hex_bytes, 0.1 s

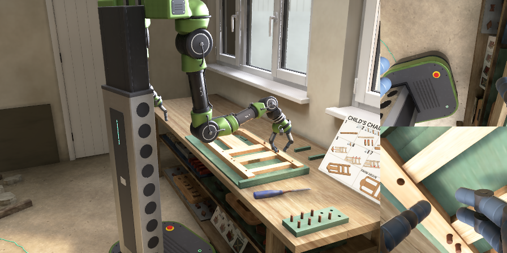R 418 685 1634, 0 100 2, -99 -1 16, 25, tips 0 -22 146, 12 20 147, -12 20 147. L -230 659 2079, -1 100 0, 95 1 31, 111, tips 0 65 146, 12 -63 147, -12 -63 147. Base. Camera 774, -1 32 95, 100 3 0

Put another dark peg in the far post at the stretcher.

8F478C7F17FA7EF8C6CEA8008008008008008008008008008008008008008008001EB800800800800800800800800800800800800
